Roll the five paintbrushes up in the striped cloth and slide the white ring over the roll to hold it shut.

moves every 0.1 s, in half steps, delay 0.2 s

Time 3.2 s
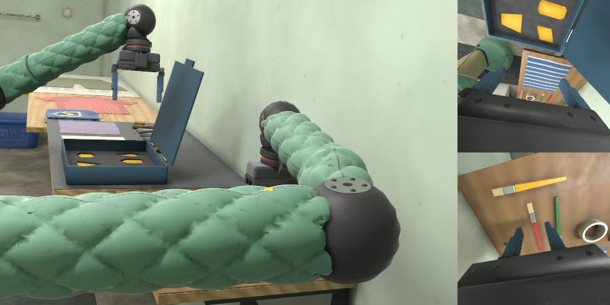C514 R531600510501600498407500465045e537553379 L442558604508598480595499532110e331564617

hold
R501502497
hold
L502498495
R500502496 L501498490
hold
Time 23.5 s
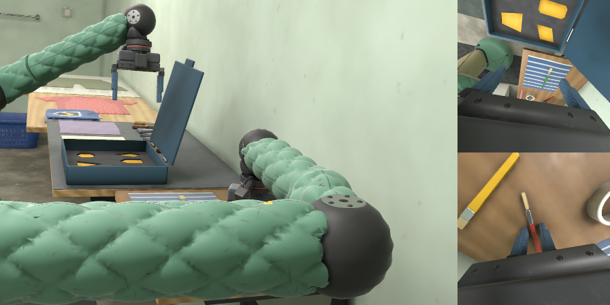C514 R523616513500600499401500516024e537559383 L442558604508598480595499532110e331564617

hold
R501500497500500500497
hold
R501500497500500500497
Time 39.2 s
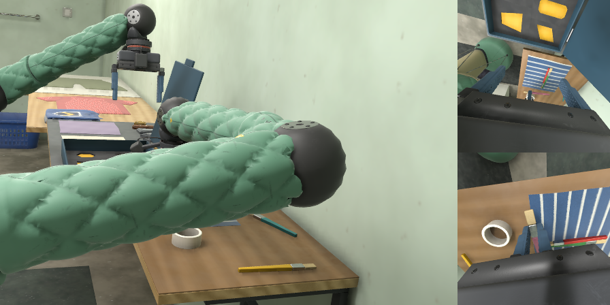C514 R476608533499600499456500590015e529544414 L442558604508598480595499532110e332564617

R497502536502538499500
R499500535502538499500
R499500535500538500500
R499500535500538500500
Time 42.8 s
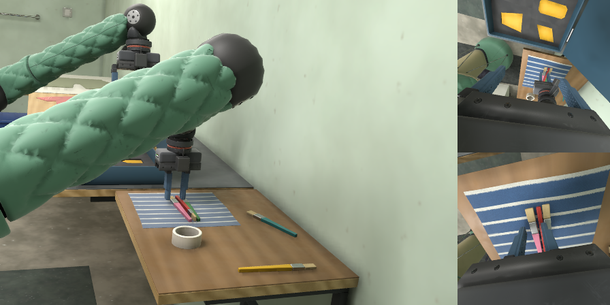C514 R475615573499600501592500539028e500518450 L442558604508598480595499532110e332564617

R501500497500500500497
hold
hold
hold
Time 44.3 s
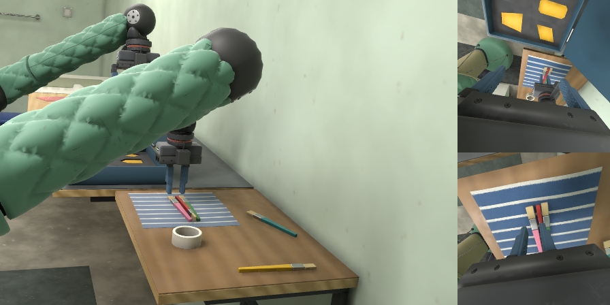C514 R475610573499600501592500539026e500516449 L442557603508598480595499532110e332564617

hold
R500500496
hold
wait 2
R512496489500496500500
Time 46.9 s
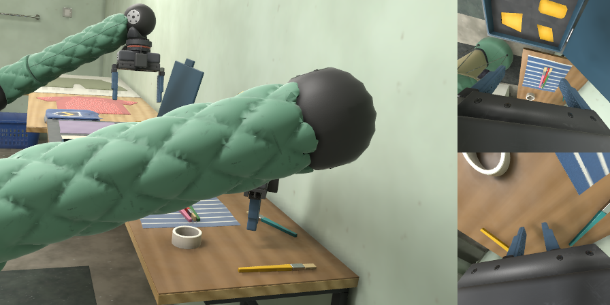C514 R523607518499600500515500599033e529524390 L442557603508598480595499532110e331564617

R555502439500466500500e508518489
R554506440500468500500
R550508442500470500500
R541510454500476500504
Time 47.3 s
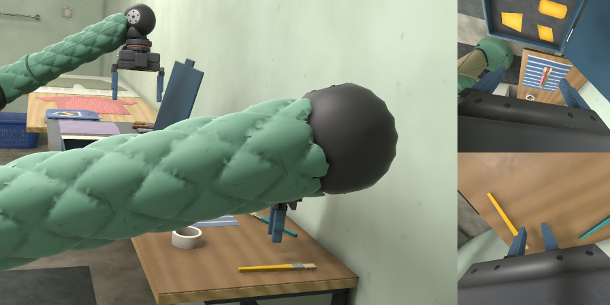C514 R536607503499600500487500599031e531527377 L442557603508598480595499532110e331564617

R530514467500484500500
R521518477500490500497
R514520488
R509516492
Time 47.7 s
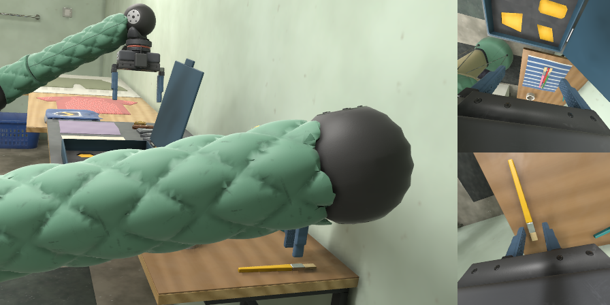C514 R544610495499600500471500596035e532532368 L442557603508598480595499532110e331564617

R506510494499498498500
R503504494
R500502496500500500500
hold
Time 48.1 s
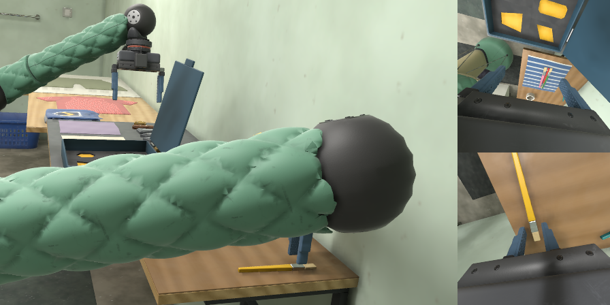C514 R546612494499600499469500595032e533534367 L442558604508598480595499532110e331564617

hold
R501504497
R501508497
R502512499
R502514499
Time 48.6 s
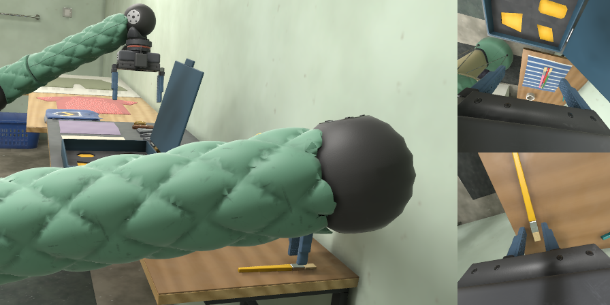C514 R546613494499600499470500595032e533534367 L442557603508598480595499532110e331564617

R503516498
R502514499
R499512498
R498510497
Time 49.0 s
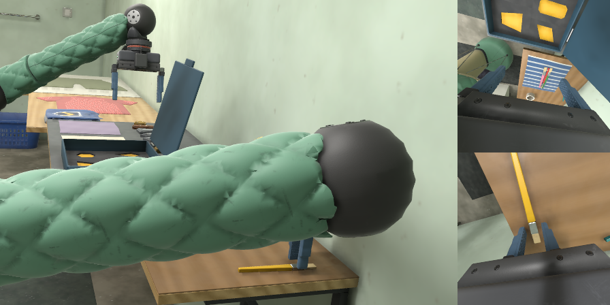C514 R547615494499600499470500595032e533535367 L442558604508598480595499532110e331564617

hold
hold
R501502497
hold
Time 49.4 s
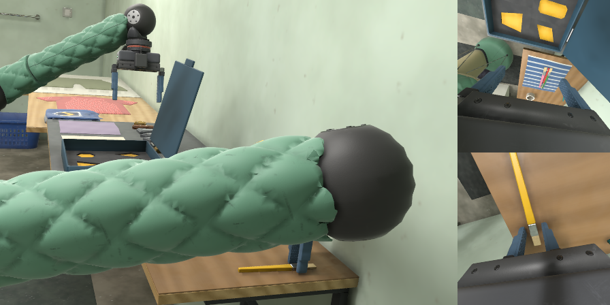C514 R547617494499600499470500595032e533536367 L442557603508598480595499532110e331564617

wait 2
R498500497500500500497
R498500497500500500496
R501500497500500500508
R501502497500500500497
hold
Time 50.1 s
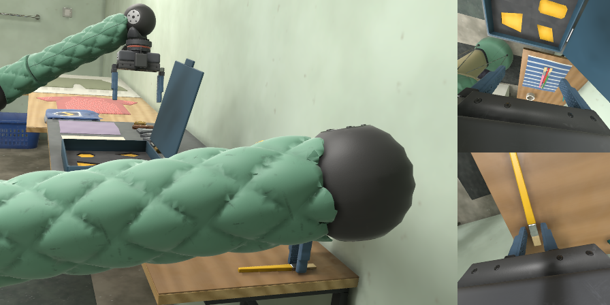C514 R547617494499600499470500595028e533536367 L442557603508598480595499532110e331564617

hold
R501500497500500500497
hold
R499500498502500499497
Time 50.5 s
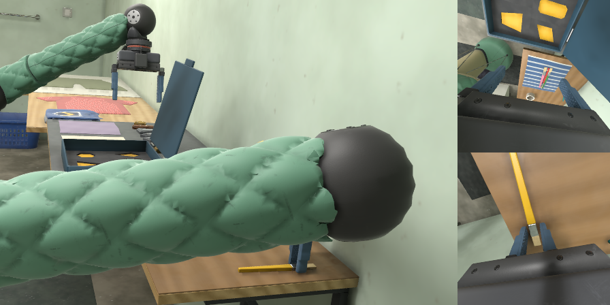C514 R547617494499600499470501595022e533536368 L442558603508598480595499532110e331564617

hold
R500500496500500500497
hold
R501502497500500500497
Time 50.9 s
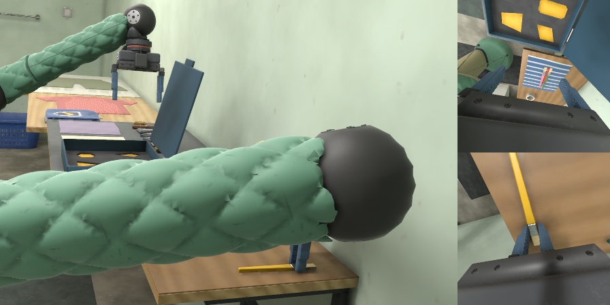C514 R547617494499600500470500595016e533536367 L442557603508598480595499532110e331564617

R499502498
hold
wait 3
R501494497
R501484497
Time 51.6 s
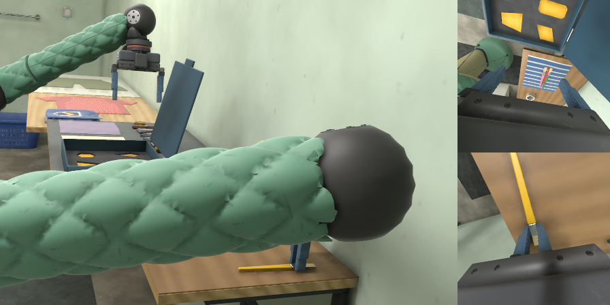C514 R547617494499600499470500595015e533536367 L442558603508598480595499532110e331564617

R499470498
R497462499e495478544
R493460504500496500500e493478550
R488462511500490500500e495482556
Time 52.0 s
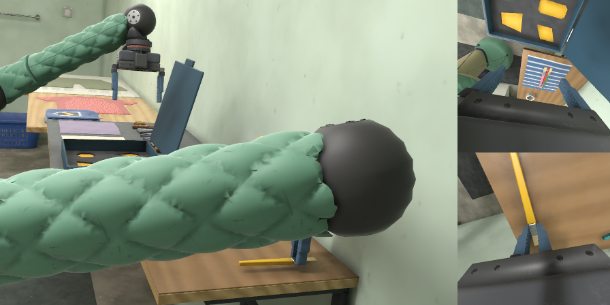C514 R547613494499600499470500595015e533535367 L442558603508598480595499532110e331564617

R473476526500482500500
R461488540500474500500
R449498549500468500500
R446500551500466500500
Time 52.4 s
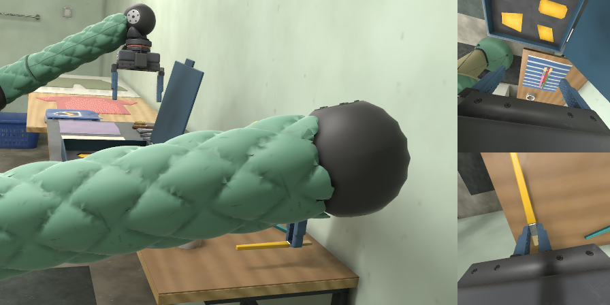C514 R543606499499600499460500592015e532531369 L442557603508598480595499532110e331564617

R442502553501464502500
R442502553501464502500
R443502555500464500500e489504607
R446502555500464500500e485502609
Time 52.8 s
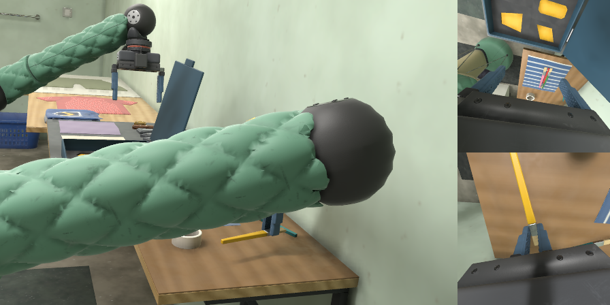C514 R531606511499600499438500578015e532531380 L442558604508598480595499532110e331564617

R444504556502464499500
R446504555502466499500
R445502554501464502500
R444500552501464502500
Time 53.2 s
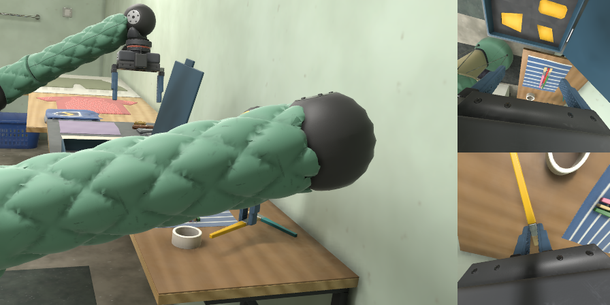C514 R520606524500600499419501559015e530531393 L442558604508598480595499532110e331564617

R447500553500464500500
R446500555500464500500
R444502556502466499500
R443502557502464499500
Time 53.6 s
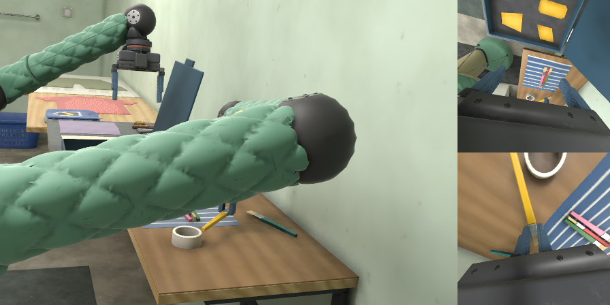C514 R508606536499600498406500535015e528533406 L442557603508598480595499532110e331564617

R443502557500464500500e459516612
R446502555500464500500e457516611
R444502556500464500500
R443502555501466502500
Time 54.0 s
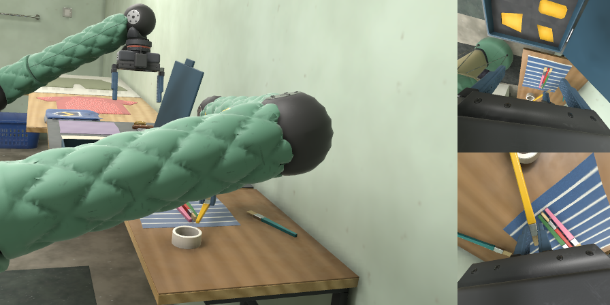C514 R496607550500600498400500509015e524535420 L442558604508598480595499532110e332564617

R445504554503466501500
R447504553502464499500
R452506550502468499500
R459508541500472500500
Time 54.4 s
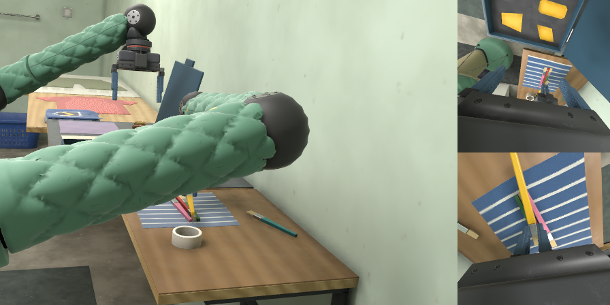C514 R485607563500600499402500483015e518537434 L442558604508598480595499532110e332564617

R474512528500480500500
R485516518500486500500
R494520510503492501500
R496520505502494499500
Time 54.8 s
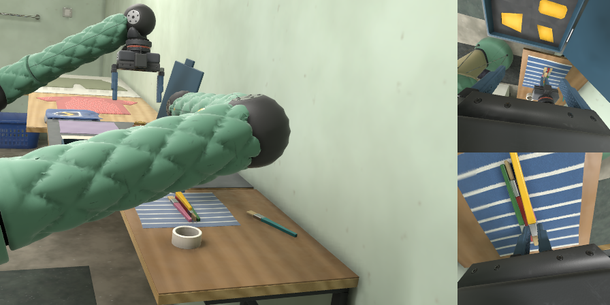C514 R478609571500600498406500466015e513540444 L442558604508598480595499532110e332564617

R498518501
R498514501500498500500
R500510500
R499506498
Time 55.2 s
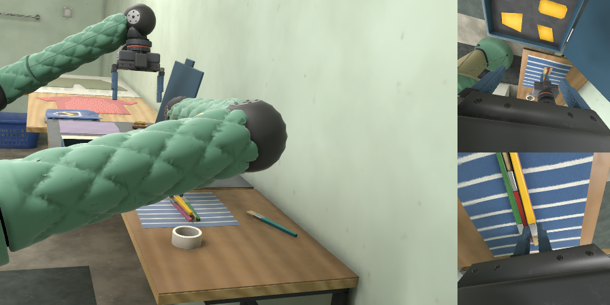C514 R477613573501600499408500461015e512542447 L442557603508598480595499532110e332564617

hold
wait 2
R501504497
hold
R499506498
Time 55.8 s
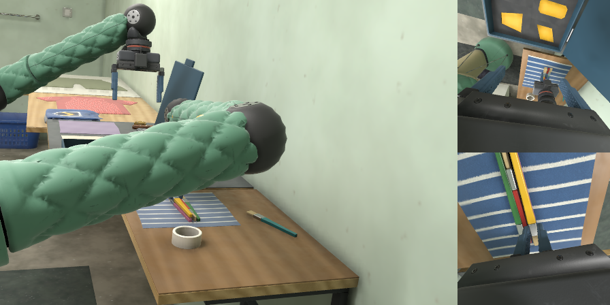C514 R476614573500600499408500461015e512543447 L442557603508598480595499532110e332564617

R499506498
hold
hold
hold
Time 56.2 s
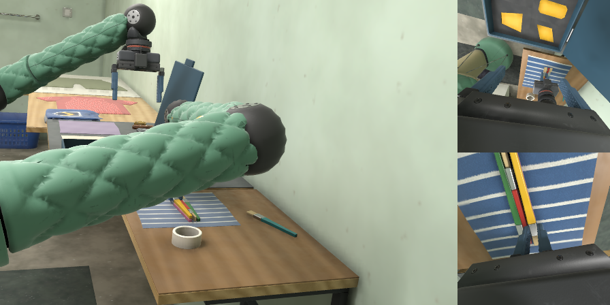C514 R476615573500600499408500461015e512544447 L442558604508598480595499532110e332564617

R501502497500500500492
R501502497500500500492
R499502498500500500507
hold
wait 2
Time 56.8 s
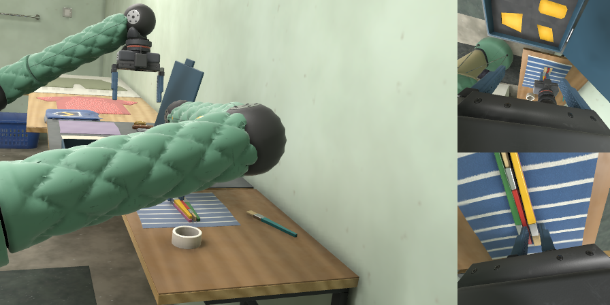C514 R476615573500600499408500461022e512544447 L442558604508598480595499532110e332564617

hold
hold
R501494497
R501484497
R500478496
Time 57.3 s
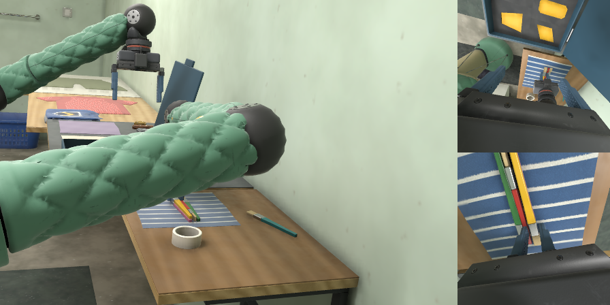C514 R476615573500600499408500461022e512544447 L442557603508598480595499532110e332564617

R500480496
R501486497
hold
hold
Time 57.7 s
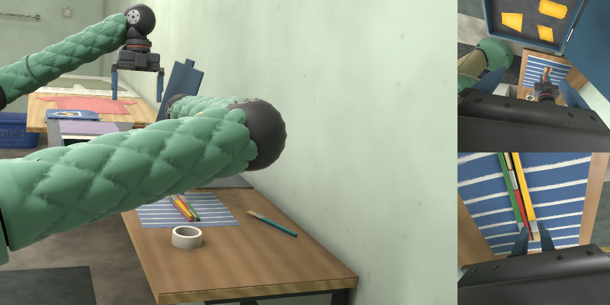C514 R476611573500600499408500461022e512542447 L442557603508598480595499532110e332564617

hold
R503500496500506500500
R506500494500512500500
R514500492500522500500
R518500492500530500504
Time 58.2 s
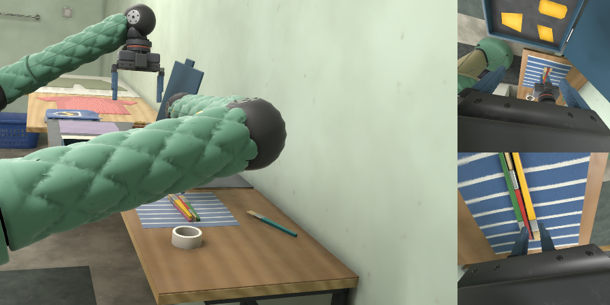C514 R477610573500600499407500462022e512541447 L442558604508598480595499532110e332564617

R522498490500534500500
R524498489500536500500
R524498489500538500497
R522498490502538499500
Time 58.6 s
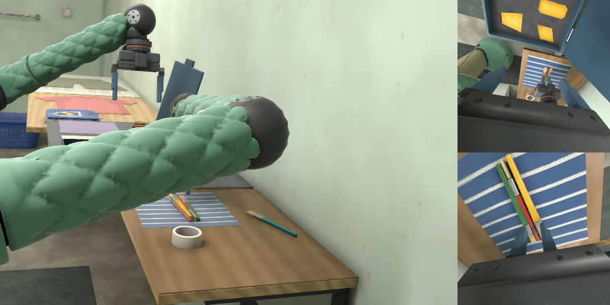C514 R480610572500600498402500482026e513540445 L442558603508598480595499532110e332564617

R522498490502538499500e475502537
R522498490500536500500
R523498492500536500500
R526496493500536500500
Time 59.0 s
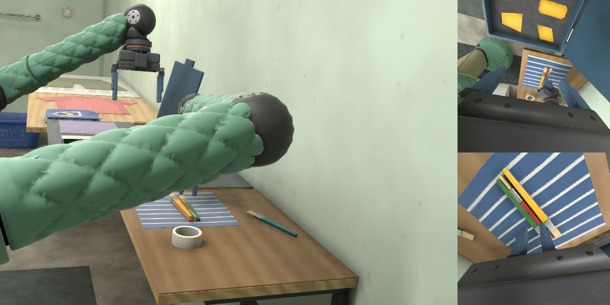C514 R485610570500600499401500510023e514538442 L442558603508598480595499532110e332564617

R525498491500538500500
R522498490500536500505
R522498490500536500500
R524496489500536500500
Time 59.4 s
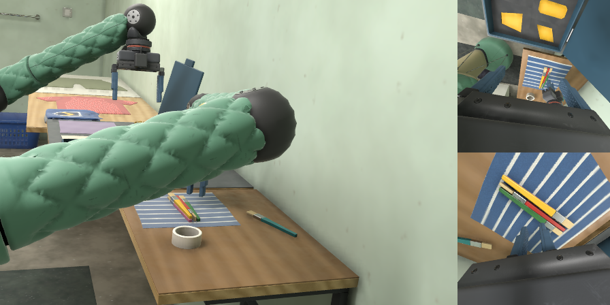C514 R490609569499600499406500533023e514536440 L442557604508598480595499532110e332564617

R524498489499536498497
R522498490499536498500
R522498490500538500500
R523496492502538499500
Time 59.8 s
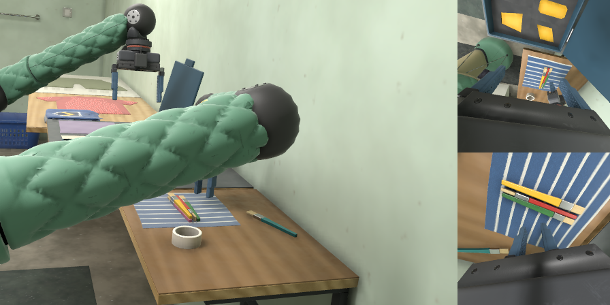C514 R495608567499600499420500561026e515534438 L442557603508598480595499532110e332564617

R525498491502536499500
R524498489500536500500
R524498489500538500504
R522498490500536500500
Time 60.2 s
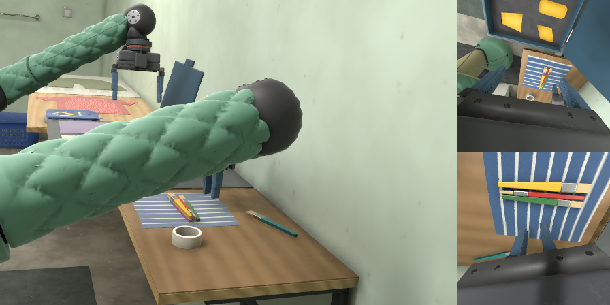C514 R499608565499600499438500578025e516532436 L442558604508598480595499532110e332564617

R522498490500536500500
R525498491500536500497
R525498491500538500500
R522498490500536500500
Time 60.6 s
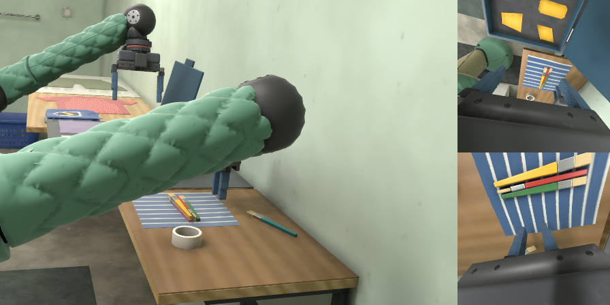C514 R505607563499600500464500593029e516531434 L442558604508598480595499532110e332564617

R525498491500536500500
R526498493500536500500
R526500493500538500500
R528502493501538497500
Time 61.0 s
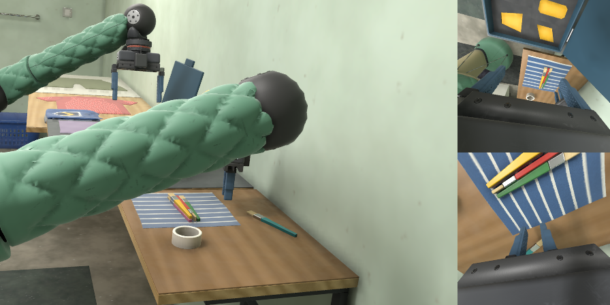C514 R509606562499600500488500599026e517529433 L442558604508598480595499532110e332564617

R531502494501536497505e477510549
R531502494500536500503e477512549
R530504492500538500500
R528506493500538500500
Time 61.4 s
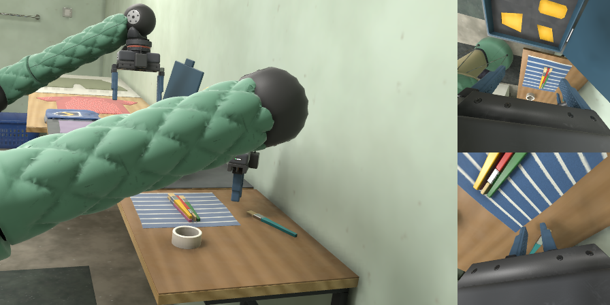C514 R516606561499600500519500598026e516528432 L442558604508598480595499532110e332564617

R529504495500536500500
R529506495500536500500
R528508493500536500500
R528506493502536499500
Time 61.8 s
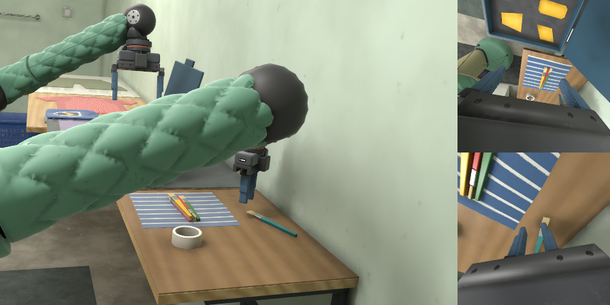C514 R522607561499600500546500589029e516527432 L442558604508598480595499532110e332564617

R527510494502532499504
R522514495500528500500
R516520496500522500500
R511522496500516500497
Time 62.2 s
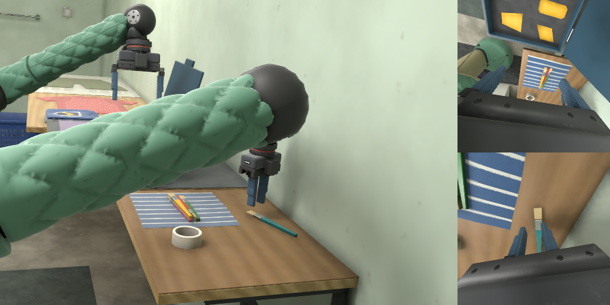C514 R528609560499600501567500574029e516527432 L442557603508598480595499532110e332564617

R507518496500510500500
R503512496
hold
hold
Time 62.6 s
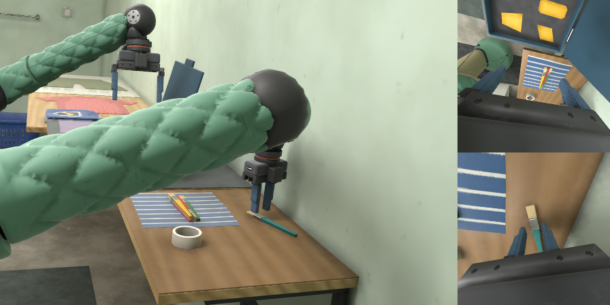C514 R530613560499600501576500565031e517529432 L442558604508598480595499532110e332564617

hold
R501502497
hold
hold
hold
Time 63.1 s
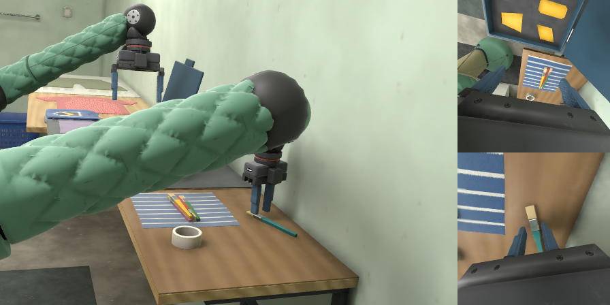C514 R530613560499600501576500565031e517529432 L442557603508598480595499532110e332564617

R500502496500502500500
R501506497
R500510500
R500514500
R500516500
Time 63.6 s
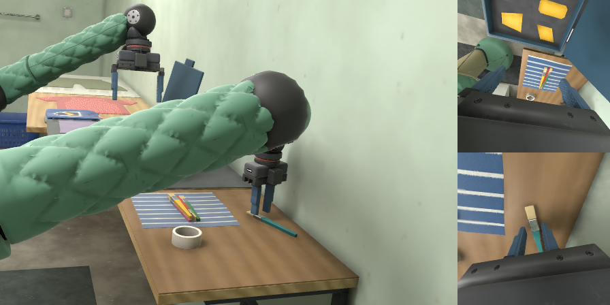C514 R530614560499600501577500564031e517530433 L442557603508598480595499532110e332564617

R499514498
R498510497
R500508496
hold
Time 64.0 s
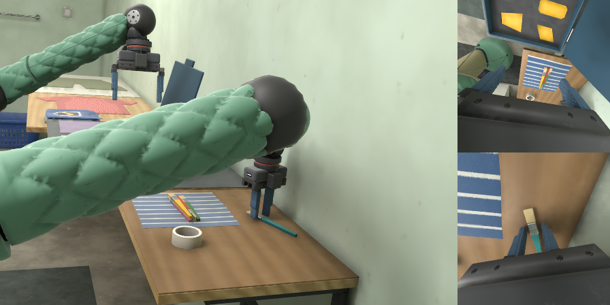C514 R530617561499600501577500564031e517531434 L442558604508598480595499532110e332564617

R501504497
hold
hold
hold
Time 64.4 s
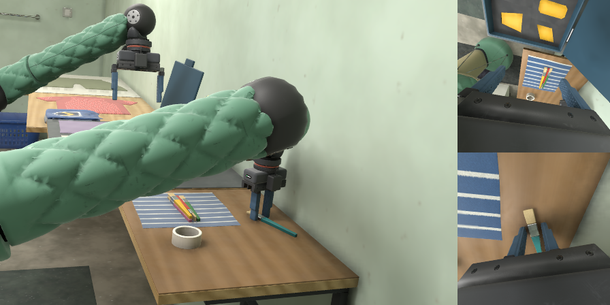C514 R530618561499600501577500564031e517532434 L442557603508598480595499532110e332564617

R500500496499500498497
R500500496499500498508
hold
R501500497500500500497
hold
